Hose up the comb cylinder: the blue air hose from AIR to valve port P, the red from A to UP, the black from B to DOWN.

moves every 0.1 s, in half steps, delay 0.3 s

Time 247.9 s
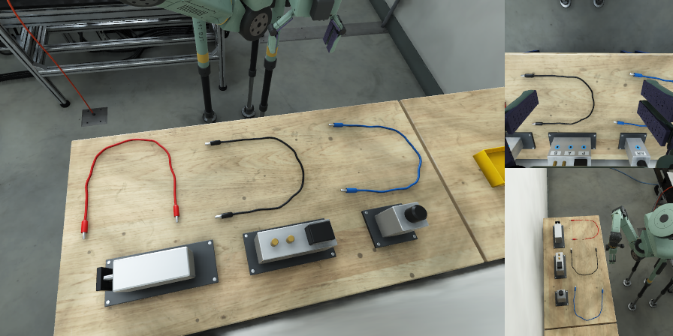C565 R536606374500600500598500519120e454579386

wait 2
R502502500500502500500
R504504503502504498500
R508504503503508496500
R510506503505512495500
R513508506507516493500
R517510509507520491500
R521512509509524491500
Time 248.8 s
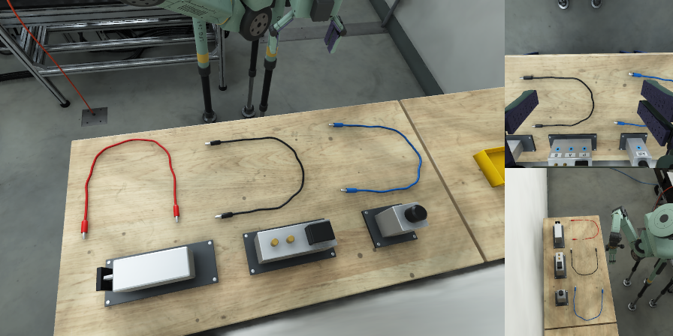C565 R537607375501600501599499516120e454579387

R523512510512526490500e496506497
R525514510514530490500e494510497
R526514512516534488500e492510499
R530514515518538489500e491506503
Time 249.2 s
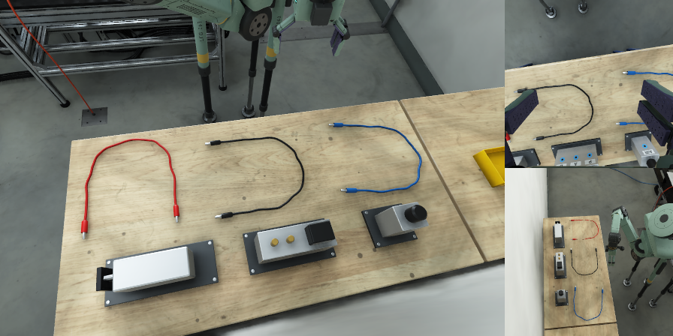C565 R541609376507600506600493502120e453579388

R534512515520540487500e491506503
R536512516524544488500e491506505
R538510514528548488500e489508504
R540508514532554487500e489508504
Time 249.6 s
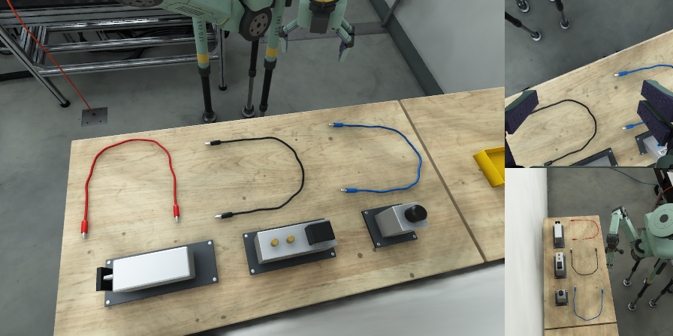C565 R546611379517598514597487478120e452581387

R542506515534556487500e487510504
R543504513538558490500e487510504
R545500509542560490500e489510504
R546498505548564491500e487510506
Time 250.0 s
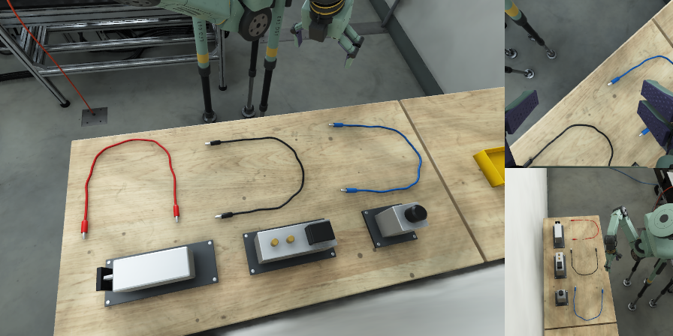C565 R554614382531592524582487444120e451582388

R546494503552566492500e485510508
R545492499558568493500e485512508
R546488491562568493500e485512508
R545484485566570492500e485514508
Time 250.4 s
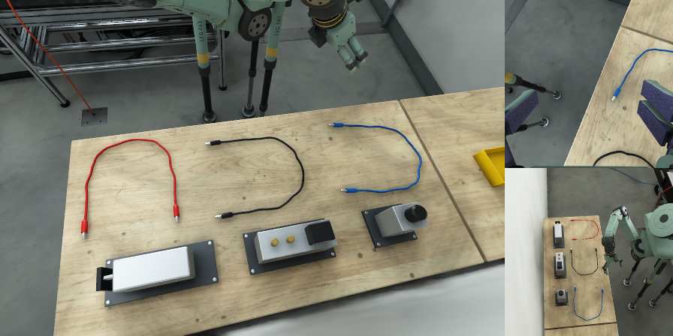C565 R563614384549581532550504413120e449583389

R546478477574572491500e483514507
R549464469583572485500e483518507
R555440458589572475500e481524503
R553416447583564462500e482530499
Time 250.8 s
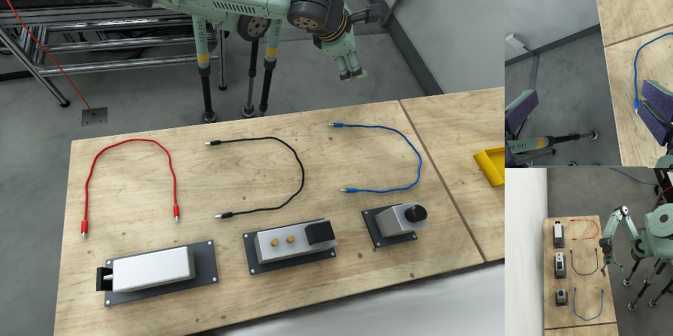C565 R573612382569563535505543410120e446585391

R542394436574558453500e483534493
R526394423566554450500e485538490
R510402410562554453500e486540488
R494424396563556457500e486544486
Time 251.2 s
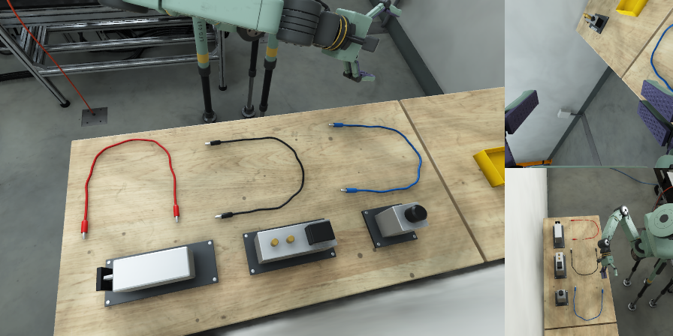C565 R584600374592532524482587455120e443588391

R477450389566554464500
R463482385569556470500
R454512390570554478500e490546484
R447544399573552485500e493548483
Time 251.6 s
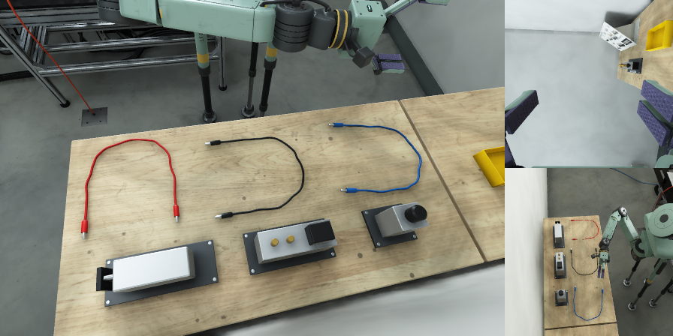C565 R587581357600496493505600503120e441595389

R447576413576550493500e499542480
R460598433574546505500e510530471
R490610460566536520500e536510453
R530606488555520537500e565486433
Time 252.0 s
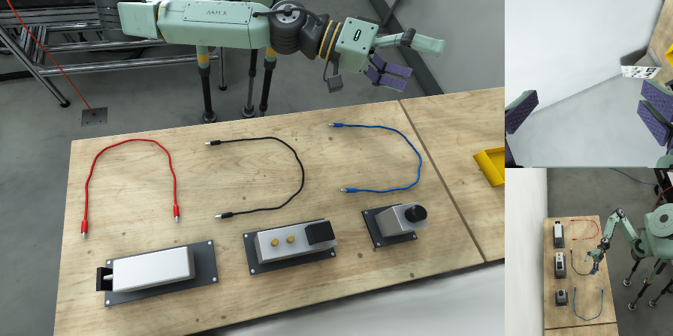C565 R578582334588494453530585544120e438604386

R562594516543506549500e591464421
R575578540532494556500e607454423
R572566560526486557500e613452434
R563556577524482556500e614458445
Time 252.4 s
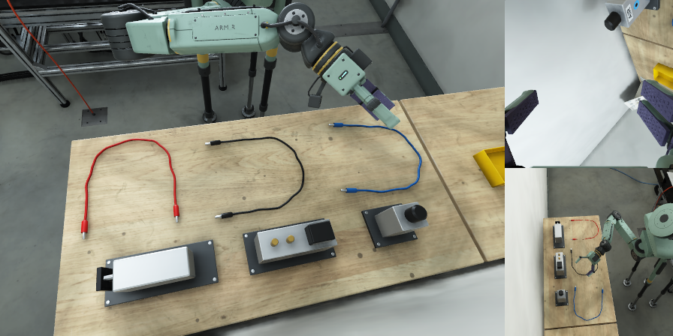C565 R575603325572529437536561570120e444607378

R555548591523476558500e616458455
R541536599522474556500e614460467
R529526604522476554500e611464475
R511518589531498545500e604474482
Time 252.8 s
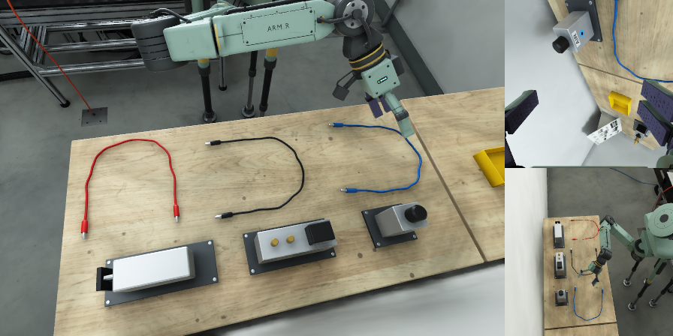C565 R589618336558566452507554584120e466599364

R494514554540530532500e579488486
R483510507536558514500e542502490
R479508481528568504500e518512491
R478510472524570500500e509516491
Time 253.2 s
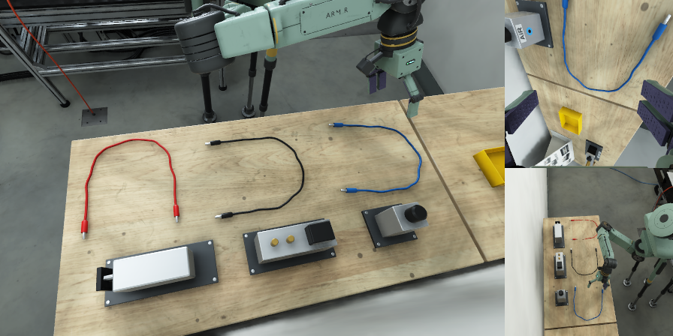C565 R596624356533590473479535591120e489592358

R480510471520568499500e503514492
R480510471518566501500e503512494
R480510475516562502500e503512494
R481510477516558502500e503512494
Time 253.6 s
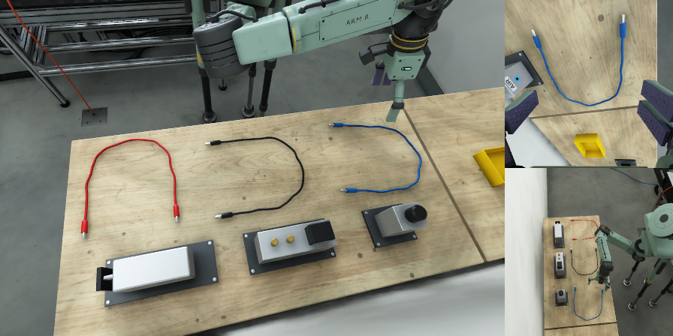C565 R592626355518597483519513597120e495593356

R483508479514554502500e503512494
R485508481512550504500e503510496
R484508483510548503500e503508496
R486508486510542503500e503508496
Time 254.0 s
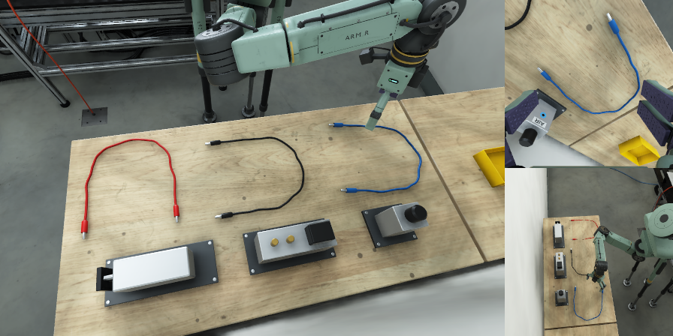C565 R588628350511599489560502580120e495596355

R486506488508540503500e503508496
R488506488507536505500e503508496
R489504490505532505500e503506496
R489506490506528503500e503508496
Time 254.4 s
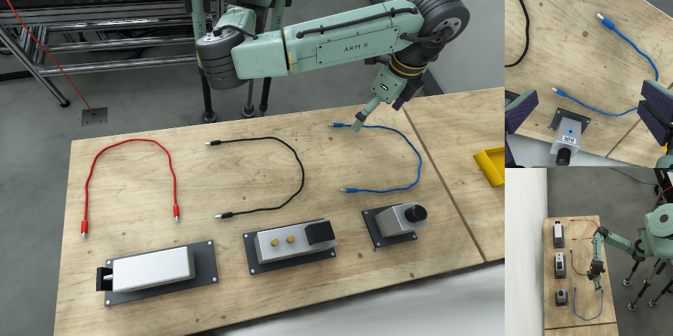C565 R584629346506600494583498555120e495598354

R489506492504524503500
R491504493504520503500
R495502495504516503500
R497502495502514502500
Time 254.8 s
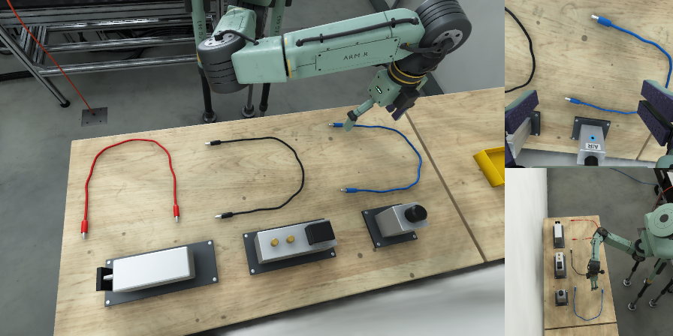C565 R582630344502600497594499534120e496600353

R498502498502510502500
R498500500
hold
hold
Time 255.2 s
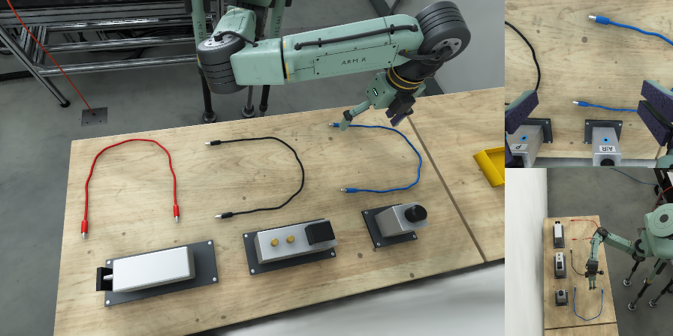C565 R581631343501600500598500521120e496600353

R500500498500502500460
R501504494500510500460
R503508490500524500460
R507514481500544500460
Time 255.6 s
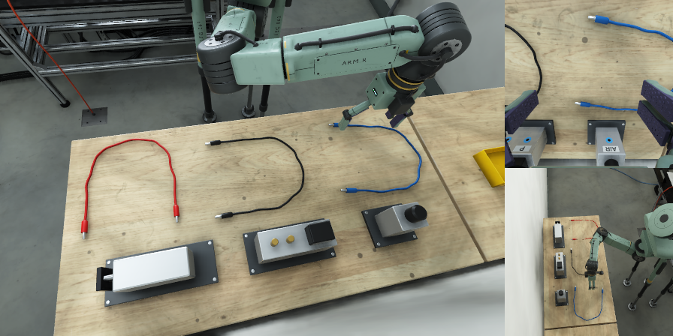C565 R580631343500600500598500519120e496600353

R510520473500562500460
R512526463500574500460
R513530457500580500460
R513530455498580500460
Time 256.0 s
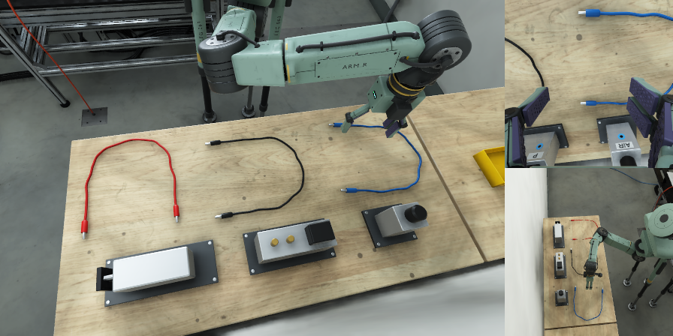C565 R581633340500600500600500497094e496599353

R515532456498580500463e514496500
R515532456498580500500e516496500
R513530455500580500500e516500498
R513532455500580498500e519504497
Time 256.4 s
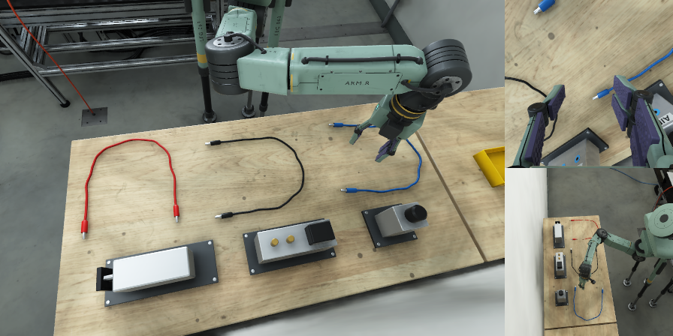C565 R584639331499600500583501444058e499600353

R515530458498578498500e519504497
R512530461498574500500e521504497
R511524467498560500500e519504497
R508516475498540500500e514504498
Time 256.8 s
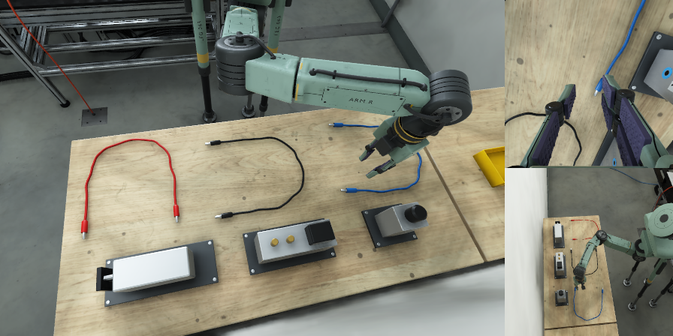C565 R587646322500600501538501408035e503599352

R504510484500520500500
R503504494500506500500
R500502498
hold
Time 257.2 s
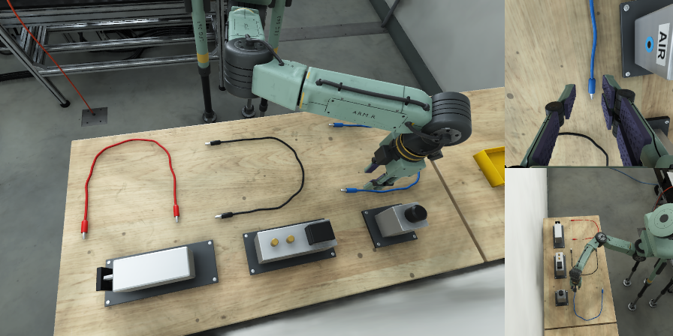C565 R589650316500600500502500400035e507601352

hold
R496514497500500500492
R490532497
R486560496
R484576496e479532491
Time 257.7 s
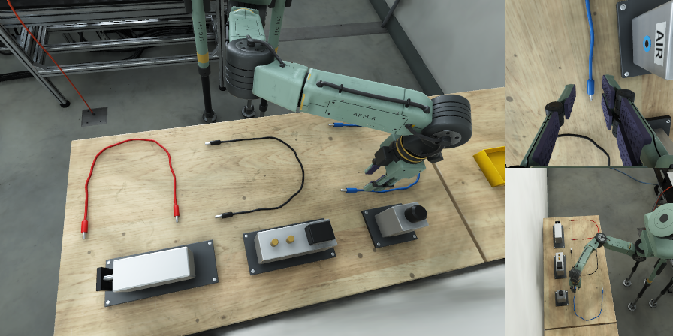C565 R589651315500600500501500400035e507601352

R490572497e483528493
R496548499
R500522502
R500508500
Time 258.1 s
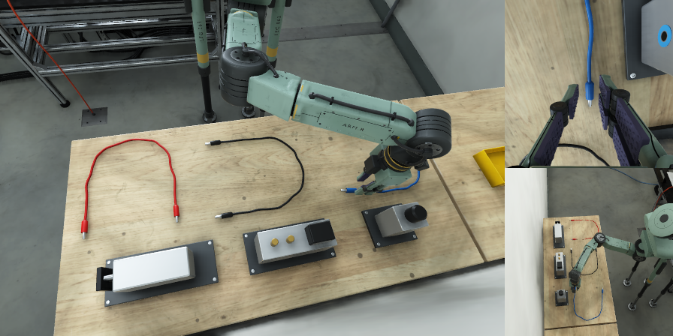C565 R587661315500600500501500400027e504606350

hold
R500500500500500500473
hold
hold
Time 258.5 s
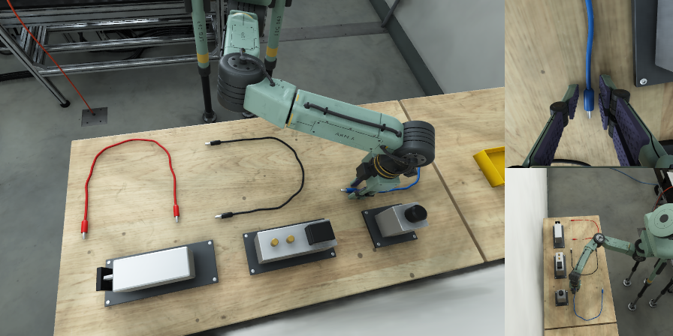C565 R586668314500600500501500400027e503609350

hold
hold
hold
hold
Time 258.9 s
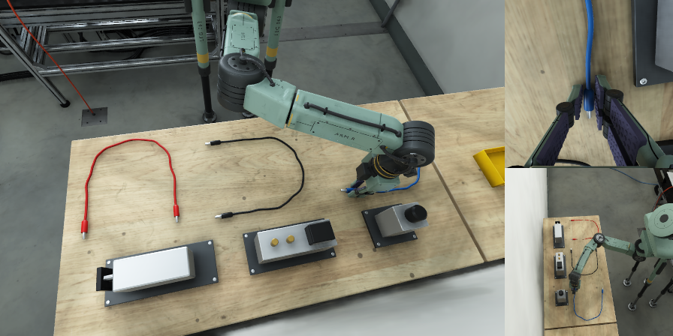C565 R586668314500600500500500400013e503609350

hold
hold
hold
R502494502500498500500
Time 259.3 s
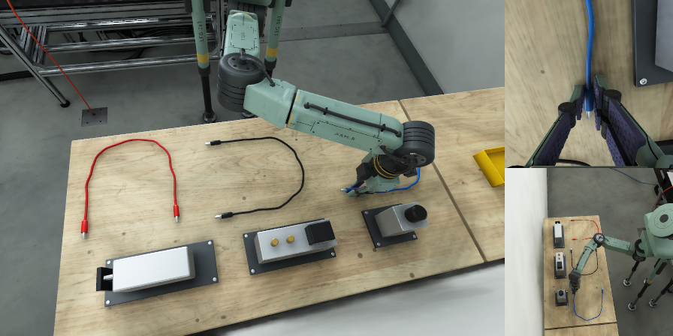C565 R586668314500600500501500400012e503609350

R503486505500492500500
R507472509500470500500
R508462513500446500500
R509456518500422500500e508486503
R513454522500404500500e508486503
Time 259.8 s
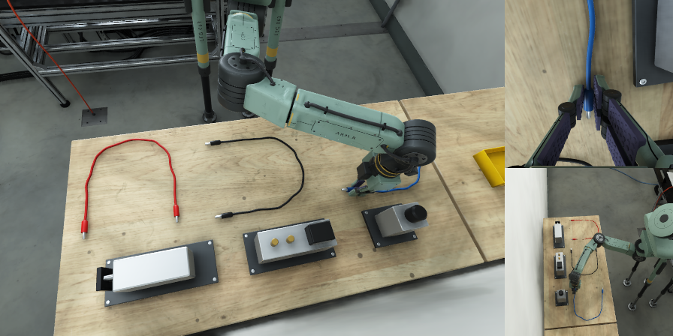C565 R586667315500600500503500400012e503608350

R516456527500396500500e512490502
R517464531500398500500e514496500
R521472536500396500500e514500500
R524476540500398500500e516502498
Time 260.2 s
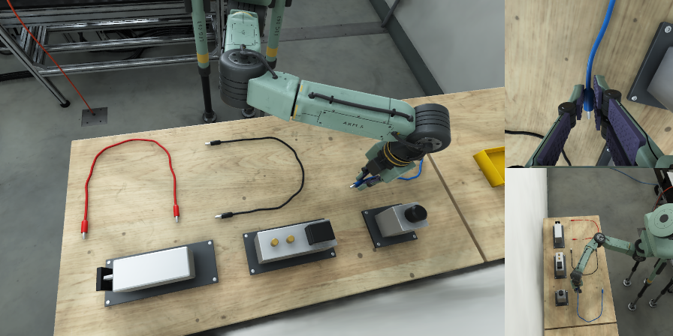C565 R588658318500600500552500414012e504606350

R526486540502402500500e518504499
R524494540502410500500
R517500531500436500500
R511500520500464500500
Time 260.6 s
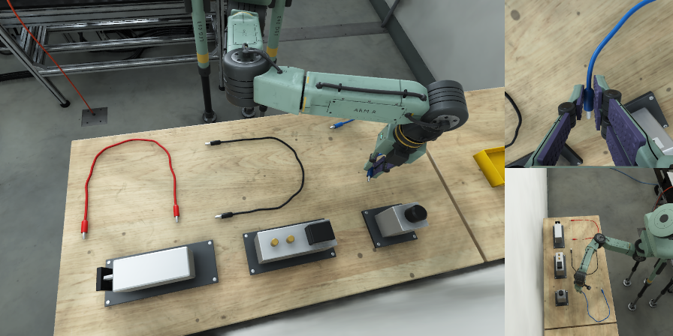C565 R593652325500600499596500470012e507606350

R505500509
hold
R500500500500500500500
hold
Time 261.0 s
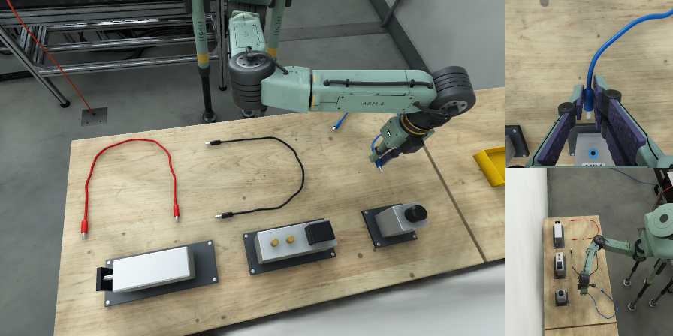C565 R596651332500600500599500517012e510607350

R501502496
R506506477
R509510453
R516516424500498500500e535510499
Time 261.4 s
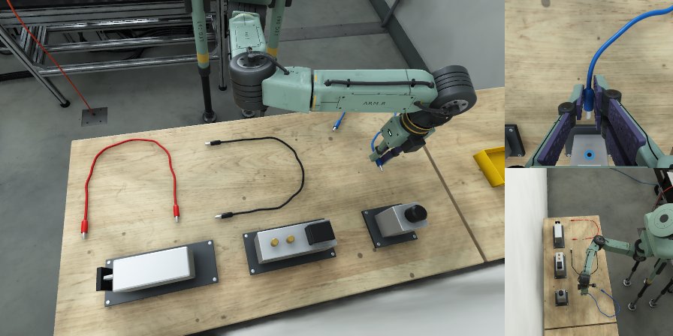C565 R597651332500600500598500519012e510607350

R520518408e548510501
R517512414e548508503
R513506431e540506504
R509500457
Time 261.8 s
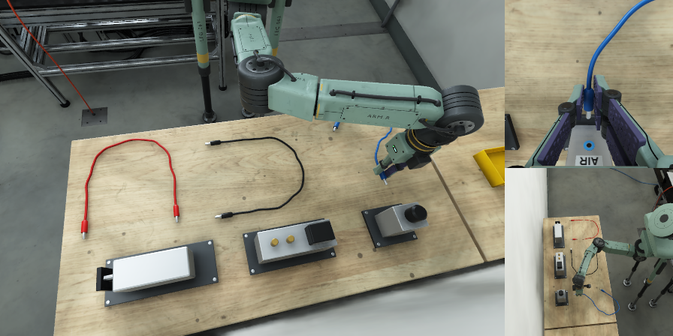C565 R599653321500600501598500519012e514609350

R506500475
R505500483
R502500484
R502500488
